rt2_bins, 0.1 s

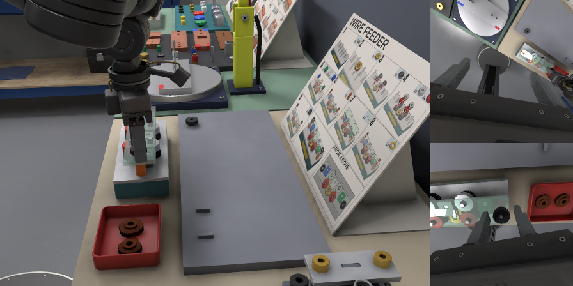R 346 -365 100, 1 0 -100, -12 -99 0, 45. L 457 -10 447, 0 0 -100, 0 -100 0, 110. Camera 196 -1110 504, 33 82 -47, 93 -38 -2

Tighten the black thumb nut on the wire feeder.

0 128 128 128 128 128 128 152 128 128 128 128 128 128 0
